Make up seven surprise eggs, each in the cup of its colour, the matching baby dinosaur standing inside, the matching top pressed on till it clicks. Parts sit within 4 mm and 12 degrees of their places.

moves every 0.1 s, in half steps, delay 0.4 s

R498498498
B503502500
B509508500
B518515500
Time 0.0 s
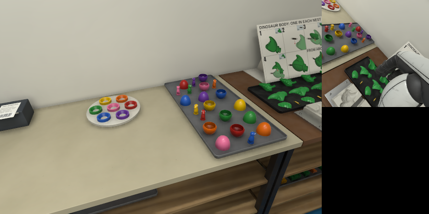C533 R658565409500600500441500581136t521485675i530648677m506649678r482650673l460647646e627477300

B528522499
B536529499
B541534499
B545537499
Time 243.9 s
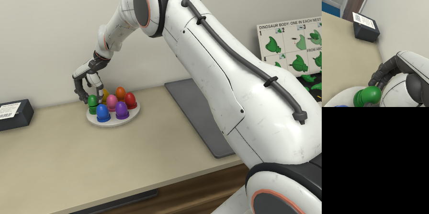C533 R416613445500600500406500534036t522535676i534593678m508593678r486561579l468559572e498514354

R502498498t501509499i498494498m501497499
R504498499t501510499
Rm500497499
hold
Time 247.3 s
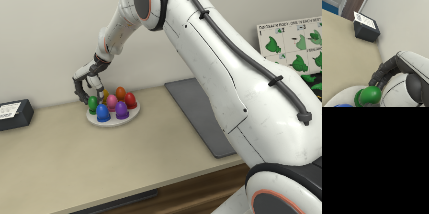C533 R416614444499600504406498534037t521535677i534593678m509594677r486561579l468559572e498511352

R500516498
R500512498
hold
Rt502511498i499492498m500496498
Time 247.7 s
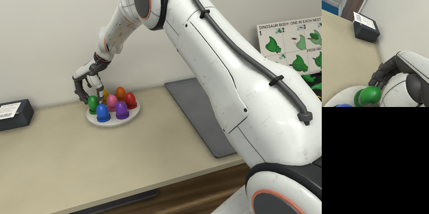C533 R416614444499600504406498534038t521535677i534594679m509594678r486561579l468559572e498511352

Rt502510498i499493498
Rt501508499i499494499m500497499
Rt500503499i500498499m500499500
Rt500499500i500501500m500501501
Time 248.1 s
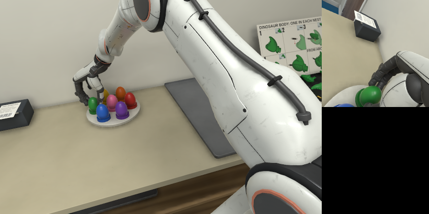C533 R416616444499600504406498534038t521535677i534594679m509594678r486561579l468559572e498511352

Rt500499500i500502500m500502500
R502498498t500498500i500502500m500502500
R500494498t500498500i500502500m500502500
R500486500t500495500i499507500m500507500r500499502l500499502
R500462500t500494500i499509500m500509500
R502436498t500497500m500506500r500497508l501497507
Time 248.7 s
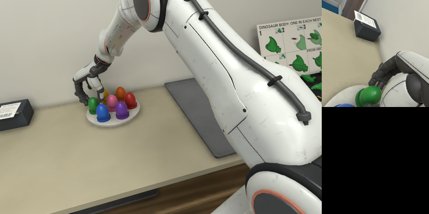C533 R416616444499600504406498534041t521533677i534595678m509596678r486561579l468559572e498511352

R505412493498500500500r500498505l501499504
R511400484496500499500r500496506l501498507
R524402470r500498505l501499506
R535414454496500499500i500499500l501499505
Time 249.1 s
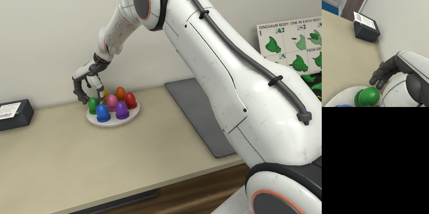C533 R416612444499600504406498534053t521529677i533602678m509603678r486560581l468558574e498510351

R549446438r500500503
R559476426494500497500r500501502l501500501
R562498422r500501502
R554508433
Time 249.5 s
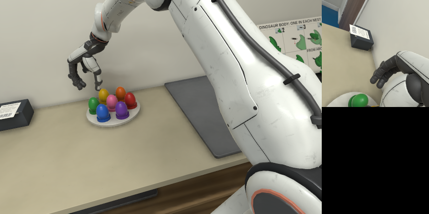C533 R419593441499600503406498534056t521528677i533605678m509605678r486556589l469555582e502500345

R533508457
R511502486496498497500
hold
hold
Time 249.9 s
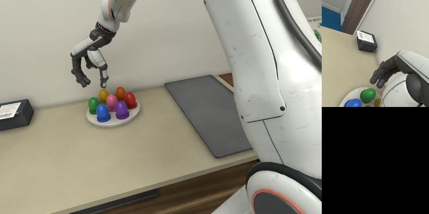C533 R430585426499600502406499534055t521528677i533605678m509605678r486557593l470555584e511486333

hold
R503500496
hold
hold
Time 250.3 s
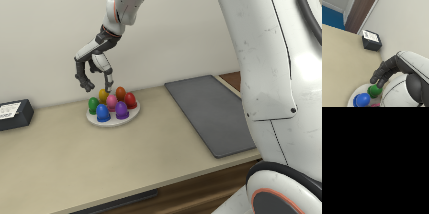C533 R434587421500600501406500533055t521528677i533604678m509605678r486557593l470555584e513483329

hold
hold
hold
hold
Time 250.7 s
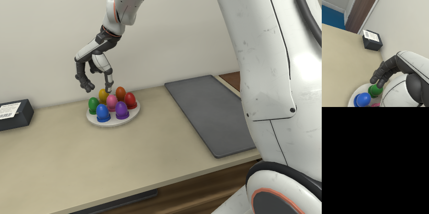C533 R434587420501600500406500533055t521528677i533604678m509605678r486557593l470555584e513483330

hold
hold
hold
hold
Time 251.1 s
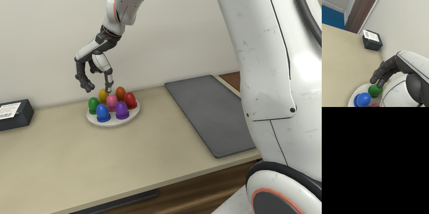C533 R434587420501600500406501533055t521528677i533604678m509605678r486557593l470555584e513483330

hold
hold
hold
hold
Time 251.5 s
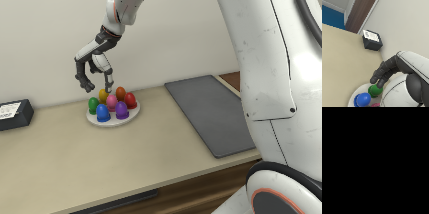C533 R434587420501600500406501533055t521528677i533604678m509605678r486557593l470555584e513483330

done
